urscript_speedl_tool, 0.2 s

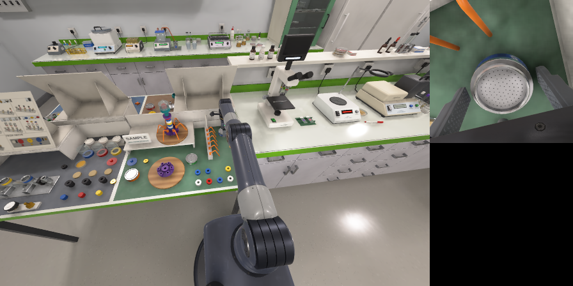R 62 726 745, 0 100 0, -4 0 100, 86. Base. Head -6 49. Camera 751, 0 76 66, 100 0 0

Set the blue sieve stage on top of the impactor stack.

speedl(in_tool([0.001, 0.000, 0.016, 0.00, 0.00, 0.00]), a=5)
rq_move(55)
set_base([0.000, 0.000, 0.00])
set_head([0.00, 0.00])
